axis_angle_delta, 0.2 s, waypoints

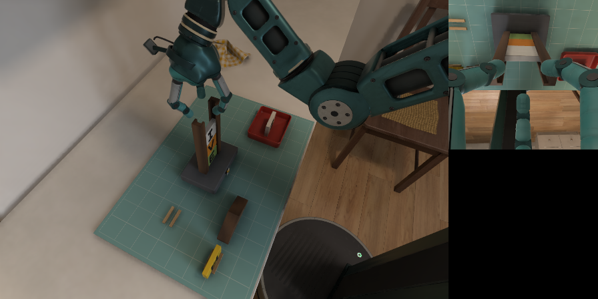R 509 142 268, -2 -5 -100, -19 -98 5, 49, tips 0 -33 152, 28 16 152, -29 16 152. Camera 216 394 664, 37 -41 -83, -74 -67 1

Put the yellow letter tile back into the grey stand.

position: -1.7 2.0 1.8; rotation: -0.99 -0.14 0.02 0.5; gripper: 4.9; thumb: 0.0 0.0 0.0; index: 0.0 0.0 0.0; middle: 0.0 0.0 0.0
